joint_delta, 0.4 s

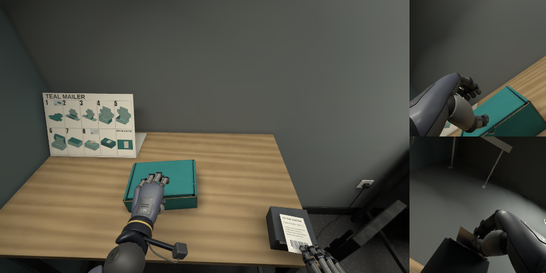R joints -12 56 -60 96 54 91 -30, 331 -267 951, 97 23 -5, 4 6 100, 0, tips 15 44 124, 21 54 125, 4 51 125, -12 47 121, -28 50 110. L joints -6 31 -37 137 -40 -57 57, 457 134 1030, 68 -3 -73, -73 4 -68, 44, tips 15 -17 124, 21 -76 125, 4 -76 125, -12 -76 121, -28 -78 109. Torso joints 799. Base. Camera 135 2 1520, 77 2 -64, 3 -100 0

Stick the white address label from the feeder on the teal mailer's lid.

R489523508565508476466501t503539475i498477487m501490494r501494497l500500500 L549621552524715523475501t500500500i500500500m500500500r500500500l500499499
